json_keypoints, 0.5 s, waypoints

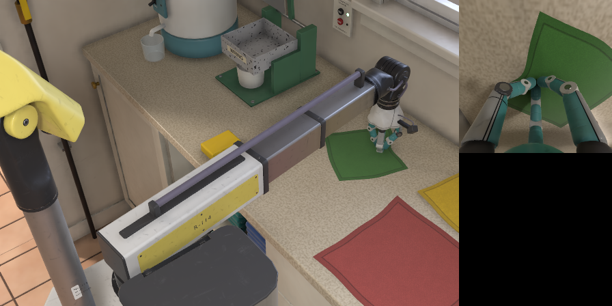R 137 -772 915, 0 0 -100, 45 89 0, 4, tips 0 -8 146, 9 6 146, -9 6 146. Camera -737 270 2114, 63 -39 -67, -57 -82 -6
{"arm": {"points": [137.6, -771.2, 1035.0, 132.0, -782.6, 915.1, 143.0, -760.9, 915.0], "thumb": [0.0, -7.7, 145.9], "index": [9.5, 6.4, 146.2], "middle": [-9.5, 6.3, 146.2]}}

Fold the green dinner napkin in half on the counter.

{"arm": {"points": [137.7, -771.4, 1040.7, 132.9, -781.2, 920.7, 142.9, -761.4, 920.7], "thumb": [0.0, -4.0, 144.7], "index": [9.8, 6.0, 146.4], "middle": [-9.8, 6.0, 146.4]}}
